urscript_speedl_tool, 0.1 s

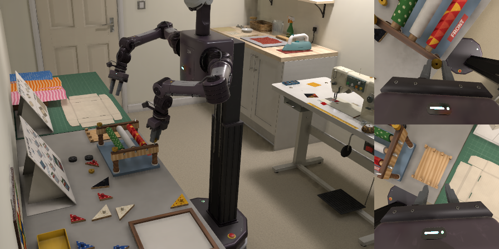R -402 784 2188, -25 91 -34, -81 0 59, 42. L -140 842 1721, -21 97 15, 59 0 81, 25. Base. Camera 997, 1 41 91, 100 -1 0

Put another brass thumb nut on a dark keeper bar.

speedl(in_tool([0.000, 0.000, 0.000, 0.00, 0.00, 0.00]), a=5) # right
rq_move(157) # right
speedl(in_tool([-0.003, -0.002, 0.014, 0.00, 0.00, 0.00]), a=5) # left
rq_move(255) # left
set_base([0.000, 0.000, 0.00])
